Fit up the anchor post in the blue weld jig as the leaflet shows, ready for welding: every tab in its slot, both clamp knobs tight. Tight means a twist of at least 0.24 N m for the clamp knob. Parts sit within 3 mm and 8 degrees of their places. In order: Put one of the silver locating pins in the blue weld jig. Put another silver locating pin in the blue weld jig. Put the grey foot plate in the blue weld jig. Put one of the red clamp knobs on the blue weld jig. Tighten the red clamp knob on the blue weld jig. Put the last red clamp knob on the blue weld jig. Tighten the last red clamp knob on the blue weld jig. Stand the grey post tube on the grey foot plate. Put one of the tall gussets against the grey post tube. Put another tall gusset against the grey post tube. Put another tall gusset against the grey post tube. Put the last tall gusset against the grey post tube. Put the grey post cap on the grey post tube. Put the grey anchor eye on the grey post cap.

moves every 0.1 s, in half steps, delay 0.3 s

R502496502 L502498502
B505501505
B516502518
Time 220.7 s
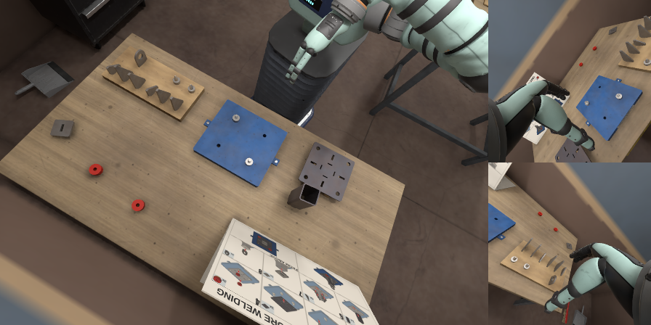C570 R469591406500600500434500425081t513490603i518589604m503590605e473577492 L548596347500600500566500575081t513510603i518411604m503410605e628567329

R500500494 B530504533
B540506544
B545506548
L502500492 B543506546
B534505538
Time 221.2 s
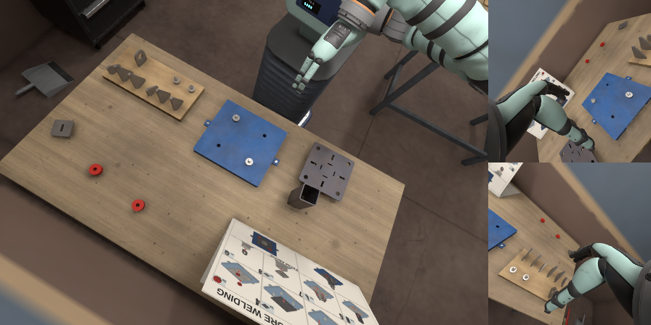C570 R467591380500600500442500418081t513490603i518589604m503590605e463577469 L552596330500600500558500582081t513510603i518411604m503410605e633567322

B521503524
hold
hold
hold
hold
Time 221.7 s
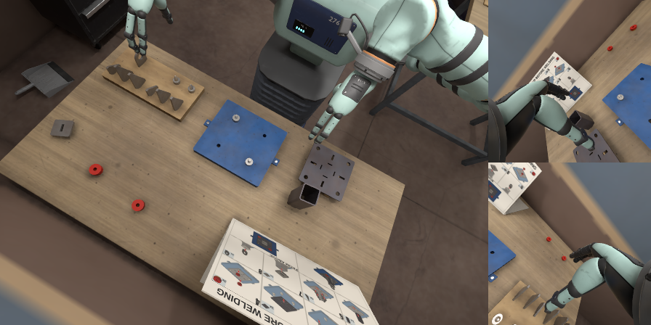C570 R468591356500600500450500413081t513490603i518589604m503590605e454577442 L558596315500600500549500587081t513510603i518411604m503410605e640566314

hold
hold
hold
hold
hold
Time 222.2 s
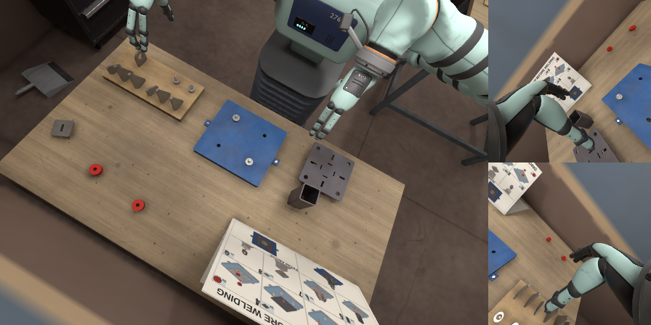C570 R467592356500600501450501413081t513490603i518589604m503590605e454577441 L557596315500600501550499587081t513510603i518411604m503410605e639567314

hold
R502510502500498500500t500504501i500496501m500496500
R504522506500496500500t500510501i500490501m500490500
R508536512500492500500t500511501i500488501m500488500
R512550518500488500500t500513500i500488500m500488500
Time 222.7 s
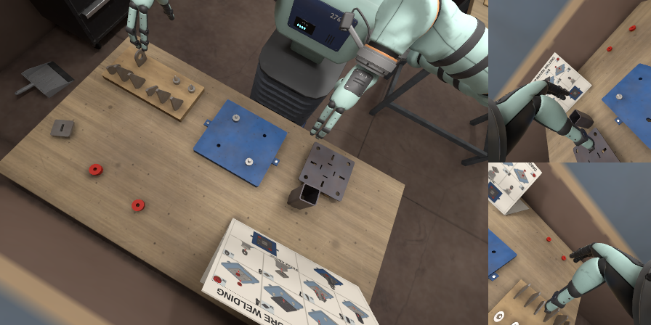C570 R468592357500600500451500413081t513490604i518588605m503589605e454577442 L558596315500600500550500587081t513510603i518411604m503410605e640567314

R516560522500486500500t500511500i500489500m500488500
R518564524500486500500t500501500i500501500m500499500
R516568522500486500500t500511500i500494500m500495500
R512568520500486500500t500503500i500498500m500498500
R510568518500486500500t500504500m500495500
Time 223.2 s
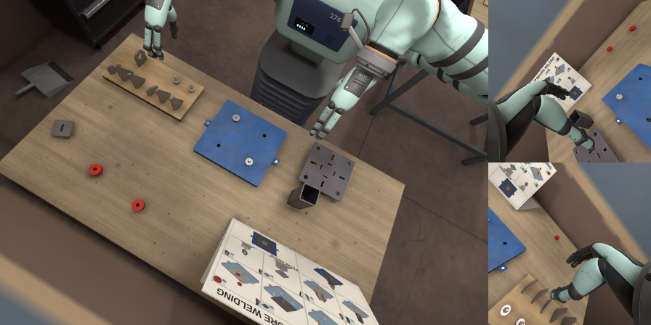C570 R471607362500600500461500408053t513506605i518572606m503572605e454581451 L558596315500600500550500587081t513510603i518411604m503410605e640567314

R512566520500486498500t500504500i500498500
R514566522500486498500t501518497i500489499m500494499
R514566522500486500500t500502500i500498500m500498500
R514564522500486500500t500495500
R512562522500486500500m500502500
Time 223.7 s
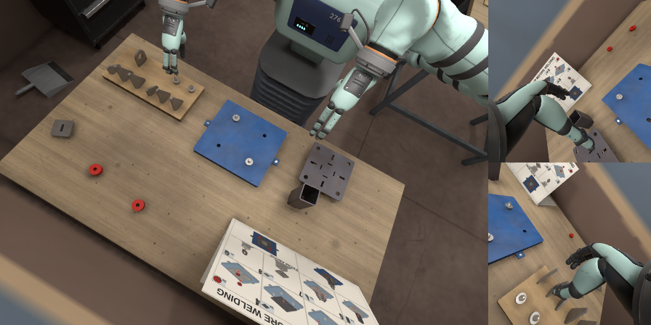C570 R474629367500600500475500403033t513520604i518564605m503566605e455583460 L558596315500600500550500587081t513510603i518411604m503410605e640567314

R512560520500488500500m500501500
R512556518500488500500t500498500
R510540512500490500500
R508526508500494500500
R504510506
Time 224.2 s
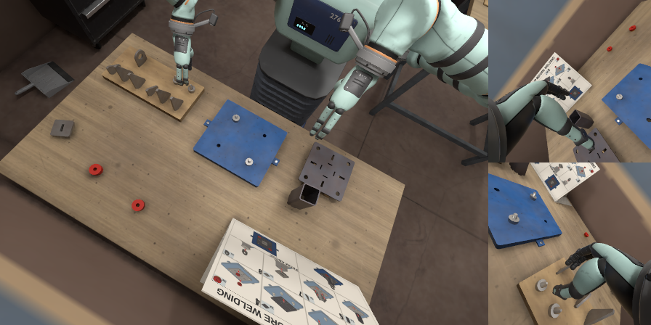C570 R477645372500600500486500401044t513511605i518567606m503568605e456585464 L558596315500600500550500587081t513510603i518411604m503410605e640567314

R502500504
hold
hold
hold
hold
R502494500
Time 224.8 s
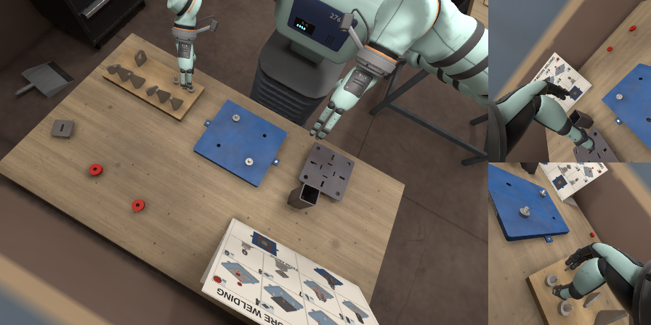C570 R477649373500600500489500401044t513511605i518567606m503568605e456585464 L557596315500600500550500587081t513510603i518411604m503410605e640567314

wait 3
R502502502t500503500i500498500m500499500
R504510502t501514498i500491498m500496499
R504522500t500504500i500497500m500499500
R502532500t501514497i500491498m500494499
R502534500t499495501i500503501m500499501
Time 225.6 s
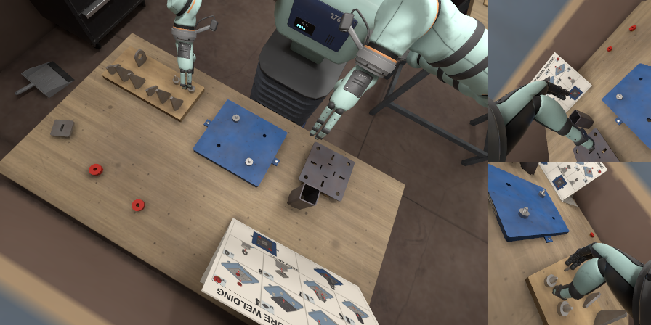C570 R477649373500600500489500401042t513512605i518566606m503567605e456586464 L558596315500600500550500587081t513510603i518411604m503410605e640567314

R502532502
R502526502
R500516500t500496500m500501500
R502506500
hold
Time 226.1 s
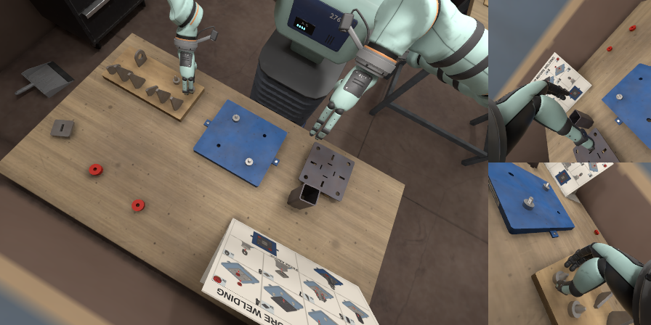C570 R478659373500600500489500401035t512516605i518563606m503564606e454592462 L557596315500600500550500587081t513510603i518411604m503410605e640567314

hold
R502500502t500503500i500496500m500497500
R502502502t500509500i500490500m500491500
Rt500512500i500488500m500488500
Rt500510500i500493500m500494500
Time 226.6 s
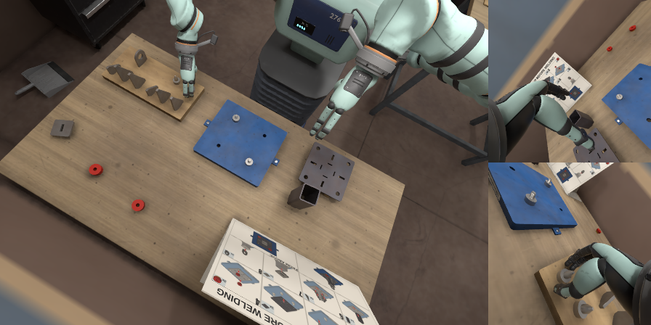C570 R478661373500600500489500401038t513514604i518564606m503565605e454593462 L558596315500600500550500587081t513510603i518411604m503410605e640567314

R502500502t500504500i500495499m500495500
Rt500503499i500494498m500498499
Rt501512496i499488496m500495498
Rt502521492i499484494m500493496
Rt503523491i499484494m500493497
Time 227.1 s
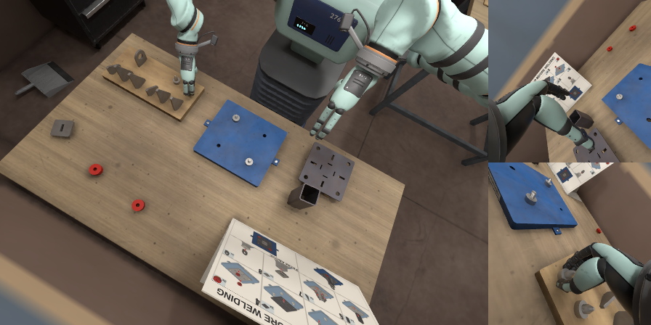C570 R478661373500600500489500401019t512523605i518555606m503555606e454593461 L558596315500600500550500587081t513510603i518411604m503410605e640567314

Rt503523491i499484494m501492497
hold
Rt502522492i499483494
R502496500
R502490502
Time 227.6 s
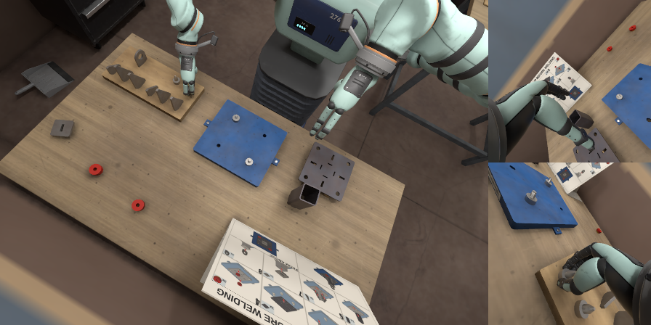C570 R478661373500600500489500401016t513525604i518553605m503554605e454593461 L558596315500600500550500587081t513510603i518411604m503410605e640567314

R502480502t502519493i499486495m500493497
R504464500t502515495i499489496m500494498
R504454500
R506452496
R510456486500498500500t502518494i500487495
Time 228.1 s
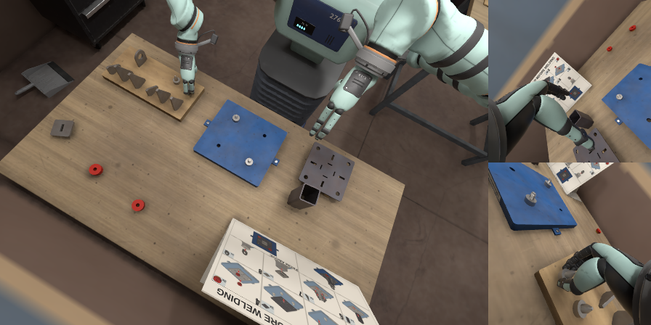C570 R478659373500600500489500401016t512524604i518553605m503554605e454591462 L557596315500600500550500587081t513510603i518411604m503410605e640567314

R516470476t502521493i500485495m500493497
R520482466502498500500t503523492i499484494m500492497
R524490458
R526496454498498500500
R526496452498496500500m501492497e490530436
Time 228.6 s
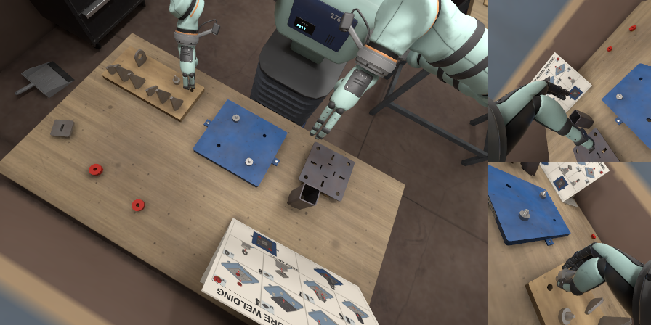C570 R480649369500600501490500401016t512524604i519552605m503554605e453591457 L558596315500600500550500587081t513510603i518411604m503410605e640567314

R526496452
R526498454
R528498454500498500500t503521492i499485494
R528496454500496500500
R526496454
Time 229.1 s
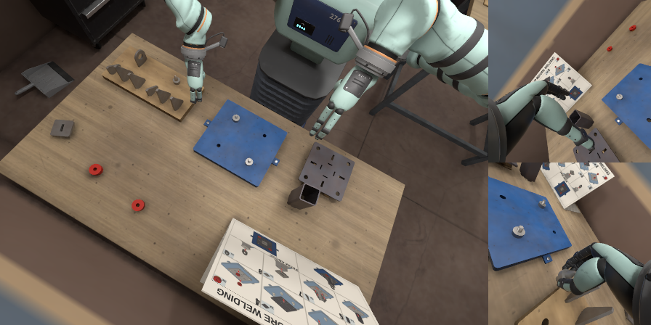C570 R487648355500600501492501400016t512524604i518552605m503553605e450600441 L557596315500600500550500587081t513510603i518411604m503410605e639567314

R524498454498498502500
R524496454
R526496452498498500500
R526496452498496500500
R526496454
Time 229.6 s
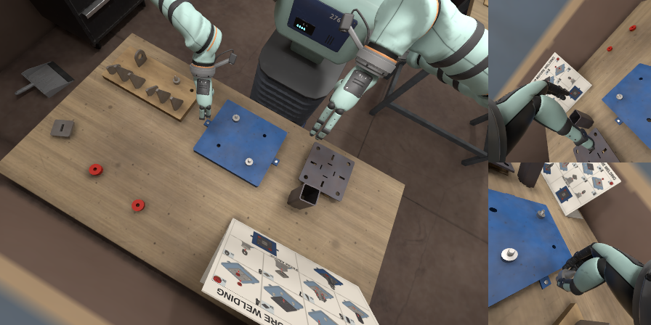C570 R493649342500600501494501400016t512524604i518552605m503553605e452604424 L558596315500600500549500587081t513510603i518411604m503410605e640567314

R526494456500498500500
R524496458500498500500e518490452
R522500462498498500500e518490458
R516510472498498500500
R510524486e510510482
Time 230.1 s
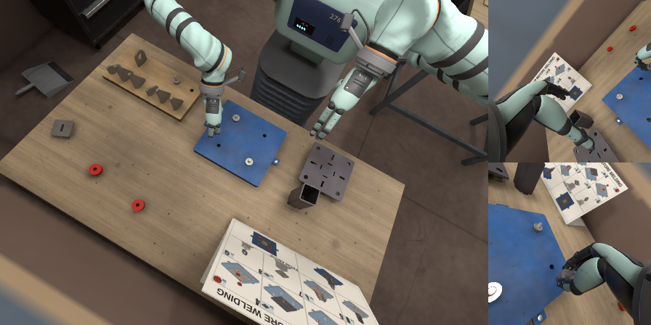C570 R500648329500600501497501400016t512524604i518552605m503553605e456605410 L558596315500600500550500587081t513510603i518411604m503410605e640567314

R504524496e504504492
R502518500e502502496
Re502502496
hold
hold
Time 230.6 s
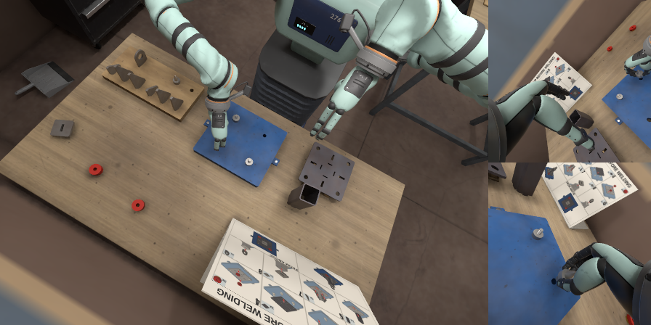C570 R503654323500600501498501400016t512524604i518552605m503553605e459605405 L558596315500600500550500587081t513510603i518411604m503410605e640566314

hold
R500498502
hold
hold
hold
hold
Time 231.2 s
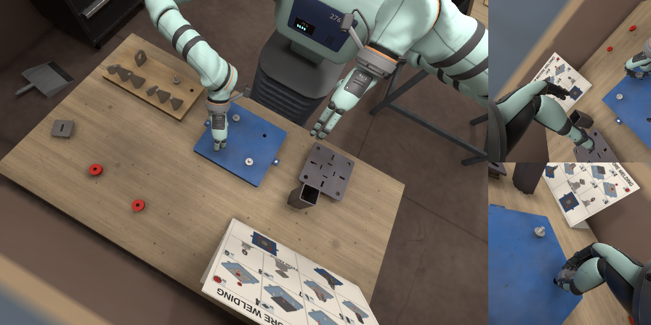C570 R503655323500600501498501400016t512524604i518552605m503553605e459605405 L558596315500600500550500587081t513510603i518411604m503410605e640566314

R500498506
R500500506
R500502504
R500504502
R500506502
R500506504
R502506504
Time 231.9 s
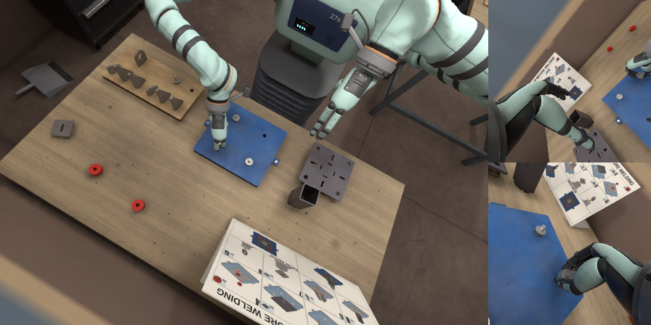C570 R503656323500600501498501400016t512524604i518552605m503553605e458606406 L558596315500600500550500587081t513510603i518411604m503410605e640566314

R502508504
R500496502
hold
hold
hold
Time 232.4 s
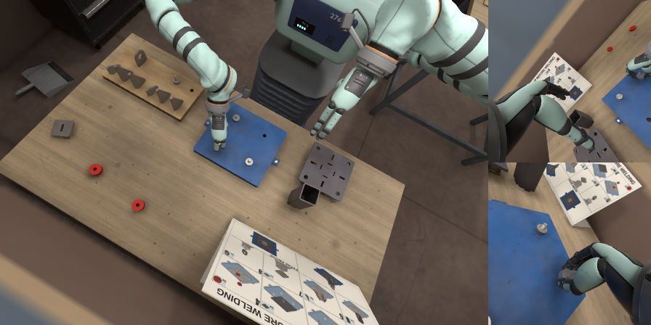C570 R503657324500600501498501400016t512524604i518552605m503553605e458607406 L558596315500600500550500587081t513510603i518411604m503410605e640567314

hold
hold
Rt503523492
R502498502
R502498500
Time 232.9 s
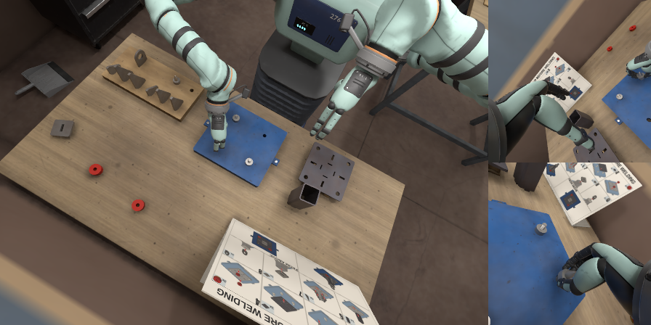C570 R503657324500600501498501400016t512524604i518552605m503553605e458606406 L558596315500600500550500587081t513510603i518411604m503410605e640566314

hold
R502500500t502521492
hold
R500498500
hold
hold
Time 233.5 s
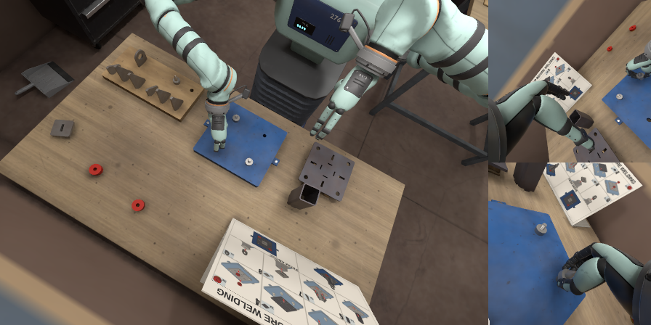C570 R503657323500600501498501400016t512524604i518552605m503553605e458607406 L558596315500600500550500587081t513510603i518411604m503410605e640567314

R502498502t503522492
hold
hold
R502498502
R502500502
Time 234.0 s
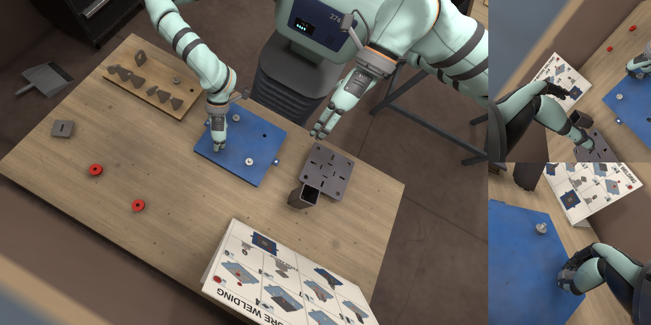C570 R503657323500600501498501400016t512524604i518552605m503553605e458607406 L558596315500600500550500587081t513510603i518411604m503410605e640566314

R502504502
R502506502
R500506502
R500506502
R502504502
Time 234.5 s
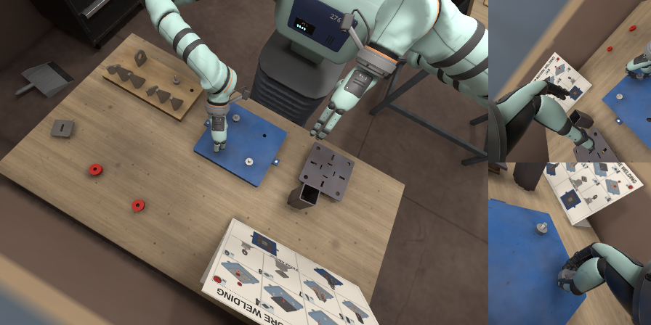C570 R503658323500600501498501400016t512524604i518552605m503553605e459607406 L558596315500600500550500587081t513510603i518411604m503410605e640566314

R502502502
R500502502
R500502502
R502502502
R502500504
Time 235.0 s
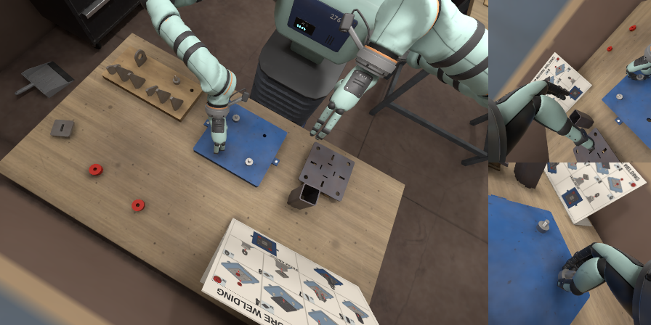C570 R503660323500600501498501400016t512524604i518552605m503553605e459609406 L558596315500600500550500587081t513510603i518411604m503410605e640566314

R500500504
hold
R502500502
hold
hold
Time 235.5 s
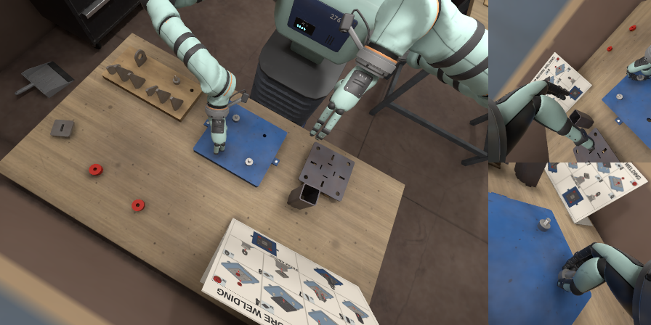C570 R503661323500600500498500400016t512524604i518552605m503554605e459609406 L558596315500600500550500587081t513510603i518411604m503410605e640566314

hold
R502496502
hold
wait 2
R500498502t503517494i499489496m501494497
Rt501506499i500496499m500498499
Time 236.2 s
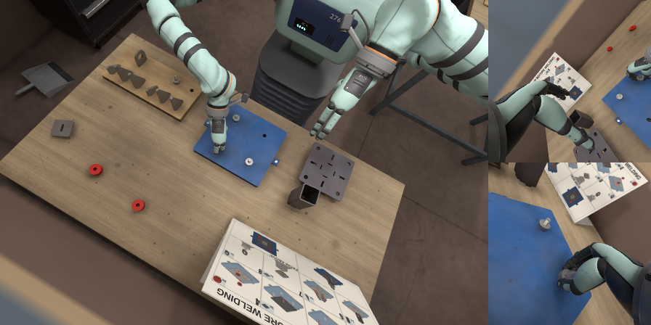C570 R503661323500600501498501400016t512524604i518552605m503553605e459609406 L558596315500600500550500587081t513510603i518411604m503410605e640567314

Rt500499500i500501500m500501500
Rt500499500i500501500m500501500
R502498502t500499500i500502500m500502500
Rt500498500i500502500m500502500
Rt500495500i500507500m500506500
Rt501491500i500513500m500509500
Rt501493500i500514500
Rt501496500i500511499
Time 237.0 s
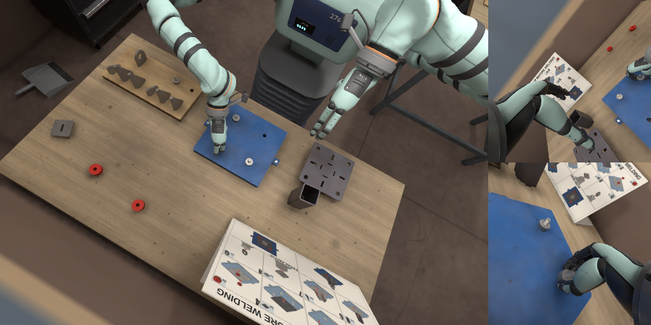C570 R503661323500600501498501400022t512521604i518554605m503557605e459609406 L558596315500600500550500587081t513510603i518411604m503410605e640567314

Ri500507499m501501500
Ri500501500
Ri500496501
Ri500495501
Rm500501500
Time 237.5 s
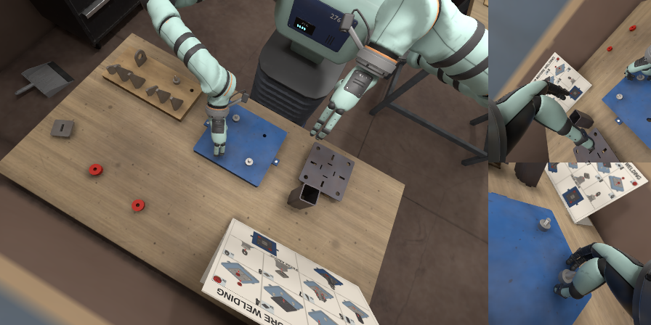C570 R503661323500600501498501400041t513514604i518570604m503564605e459609406 L558596315500600500550500587081t513510603i518411604m503410605e640567314

Ri500497500
Ri500497500
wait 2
R500488502
R500476504
R500458504
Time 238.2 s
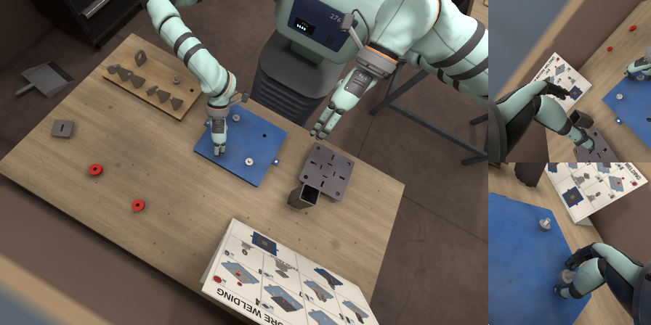C570 R503661323500600501498501400039t513514604i518565605m504565605e459609406 L558596315500600500550500587081t513510603i518411604m503410605e640567314

R498444508i500501500
R494444516
R490452528
R484468544500502500500
R476484560500504500500
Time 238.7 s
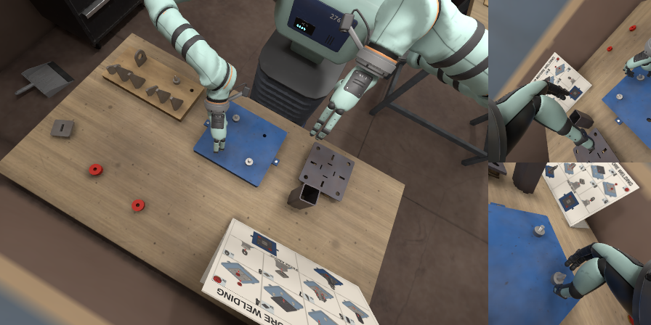C570 R502652324500600501497501400039t513514604i518564605m504565605e457602408 L558596315500600500550500587081t513510603i518411604m503410605e640566314

R472494568500504500500
R470496572500504500500
R470496574502504500500
R472496574502504500500
R470496572502506500500
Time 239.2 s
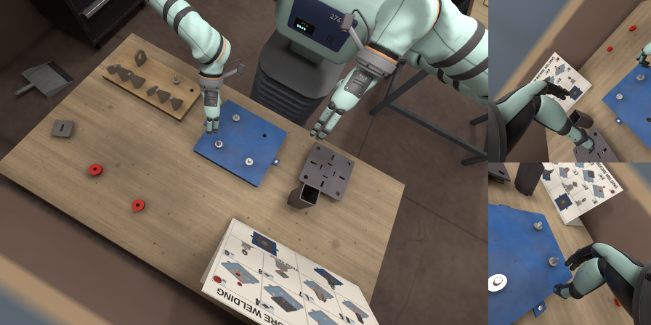C570 R496646338500600499495499400039t513514604i518564605m504565605e452597424 L558596315500600500550500587081t513510603i518411604m503410605e640567314

R470498570
R470498568502504500500
R468498566500504500500
R462498560
R454498556502502500500
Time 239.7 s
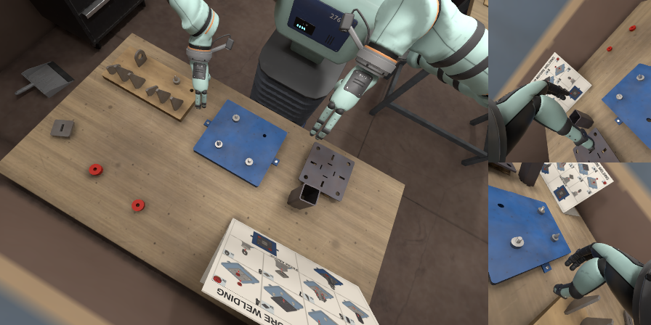C570 R487646358499600500491500400039t513514604i518564605m504565605e451591447 L558596315500600500550500587081t513510603i518411604m503410605e640567314

R448498552
R444498546
R446504542
R452512538
R470528526500500500500
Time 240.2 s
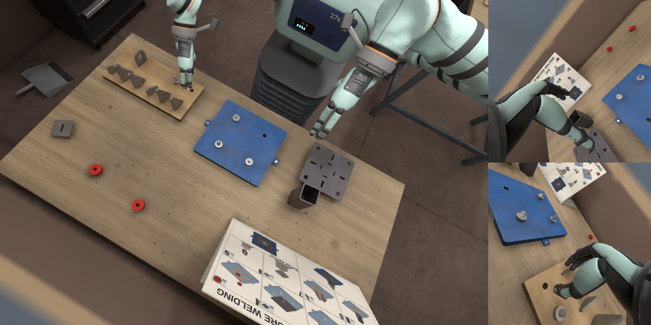C570 R475646374500600500489500401039t513514604i518564605m504565605e458581467 L558596315500600500550500587081t513510603i518411604m503410605e640567314

R488542514
R498538504
R500526500
R502512500
hold
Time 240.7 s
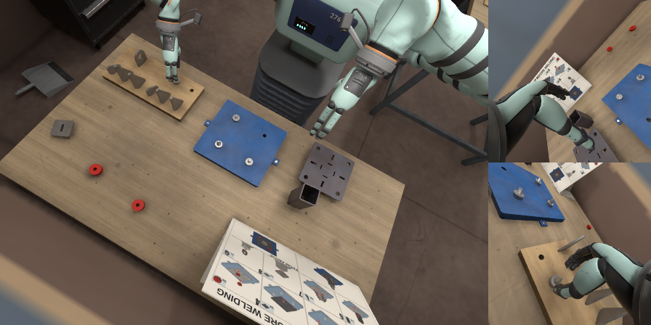C570 R465654381500600500489500401039t513514604i518564605m504565605e460579470 L557596315500600500550500587081t513510603i518411604m503410605e640567314

R504496502
hold
Rt500503500i500497500m500498500
R500502500m500499500
R500506502t501511499i500493499m500497500
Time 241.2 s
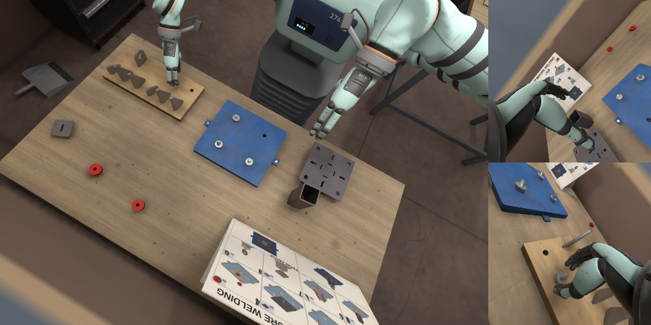C570 R465656381500600500489500401039t513514604i518564605m504565605e460580470 L558596315500600500550500587081t513510603i518411604m503410605e640567314

R500512502t500501500i500498500m500499500
R502516502t500509499i500494499m500496500
R502514502t499497500i500502500m500499500
R502508500i500503500
R502502500
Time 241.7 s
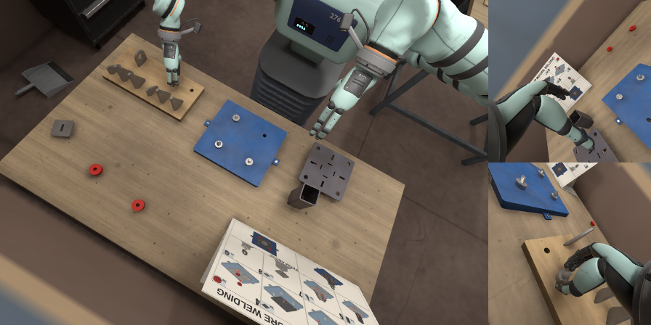C570 R465660381500600500489500401028t513520604i518559605m504562605e459582469 L557596315500600500550500587081t513510603i518411604m503410605e640567314

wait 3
Rt500502500i500498500m500498500
Rt501508500i500493500m500492500
Rt501502500i500499500m500499500
Rt501509498i500495499m500498499
Rt501517495i499489497m500495498
